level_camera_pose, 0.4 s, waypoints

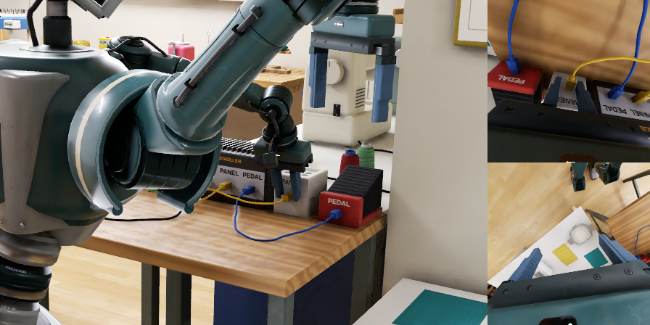R 143 168 1066, 0 100 0, -58 0 81, 110. L 107 444 1629, 17 93 31, -87 -1 50, 29. Base. Camera 501, 1 23 97, 100 -3 0
R536542516500600500442500581110 L527611657517593531413499550029 B500500500

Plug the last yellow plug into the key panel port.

R536542517 L525603654517593531413500550055
